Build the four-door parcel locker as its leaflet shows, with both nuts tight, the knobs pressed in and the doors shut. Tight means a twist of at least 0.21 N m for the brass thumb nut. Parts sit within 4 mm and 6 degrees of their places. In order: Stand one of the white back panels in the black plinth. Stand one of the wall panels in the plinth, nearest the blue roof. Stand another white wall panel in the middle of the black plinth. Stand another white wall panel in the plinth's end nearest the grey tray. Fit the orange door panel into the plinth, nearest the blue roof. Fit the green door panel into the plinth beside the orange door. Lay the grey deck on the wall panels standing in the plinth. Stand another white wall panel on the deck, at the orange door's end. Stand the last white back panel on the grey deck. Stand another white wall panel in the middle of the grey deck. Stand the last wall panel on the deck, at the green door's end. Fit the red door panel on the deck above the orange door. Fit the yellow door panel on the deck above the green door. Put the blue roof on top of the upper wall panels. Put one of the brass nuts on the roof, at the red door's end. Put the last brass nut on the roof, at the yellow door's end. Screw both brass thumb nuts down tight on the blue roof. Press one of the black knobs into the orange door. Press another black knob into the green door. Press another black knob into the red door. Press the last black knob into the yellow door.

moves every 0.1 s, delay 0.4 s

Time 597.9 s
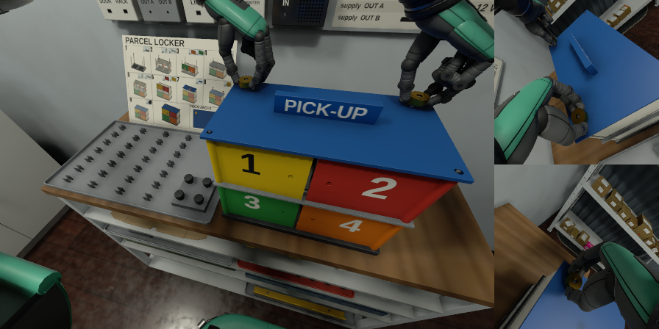C549 R568547328501600500598500479019t515529624i525562625m507564625r490542557l478542551e586489259 L497546349499600500407499537019t516471624i524437625m507435625r490457556l478458551e413513305 E515540

Rt503530488i497484494m499482492
R500499499500500500500 L500499499500500500500
hold
hold
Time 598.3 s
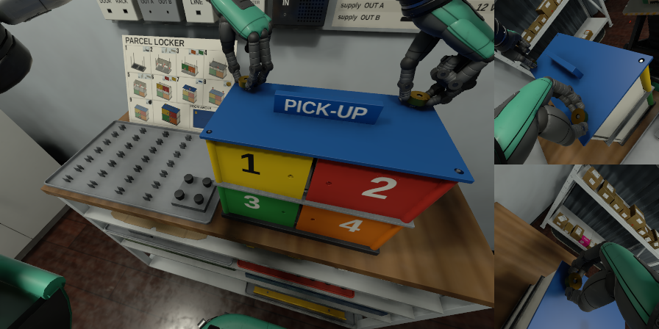C549 R568547328501600500596499473020t516528624i524563625m507564626r490543556l478542551e584489261 L497546349500600500421500562019t516471624i524437625m508435625r490457556l478458551e423515310 E515540

Li497514496m498518492
hold
R500500499500500500500
hold
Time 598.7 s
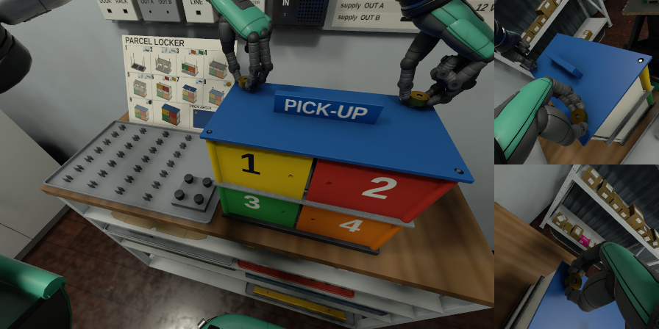C549 R569547328501600500596499473019t516528624i525562625m508564626r490543556l478542551e584489261 L497546349500600500421500562019t515471624i524438625m507435625r490457556l478458551e423515310 E515540

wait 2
Rt501520494i497490497m498488495 Lt501479493i498509497m499512495
Rt500505499i499498499m499497499 Lt500495499i500502499m500503499
Rt500499500i500501500m500501500 Lt500501500i500499500m500499500
Rt500499500i501501500m501501500 L500500500t500501500i500498500m500499500
Rt500499500i500502500m501502500 Lt500501500i500498500m500498500
Rt500498500i500502500m501502500 Lt500501500i500498500m500498500
Rt500494500i500508500m500507500r500499502l500499501 Lt500506500i500493500m500493500r500501502l500501501
R500499500t499489500i499511500m499510500r500497503l501497503 Lt500511500i500489500m500490500r501503503l501503503
Rt499493500r500498506l501499504 Lt500508500m500493500r500502506l501502505
R500499500m499504499r500499504l501499506 Lr500501504
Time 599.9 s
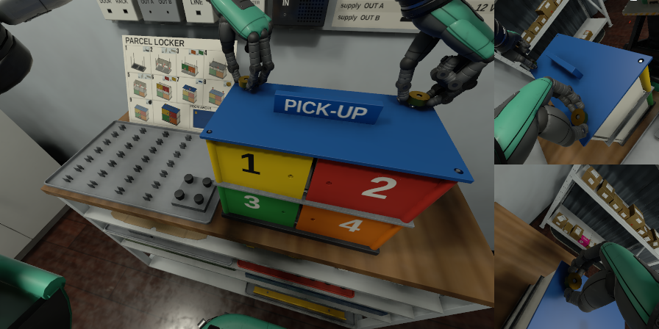C549 R568547328501600500596499473024t516526624i525565625m508566626r490543556l478542551e584489261 L497546349500600500421500562024t515474625i524435625m507433626r490457556l478458551e423515310 E515540

Ll500500502
Rr500500502l500499504 Lr500500502l500499503
R500500500500496500500r500500502 L500499500500497500500i499500500r500500502
R500500500500485500500t500501500r500500502 L501499500500487500500r500500502
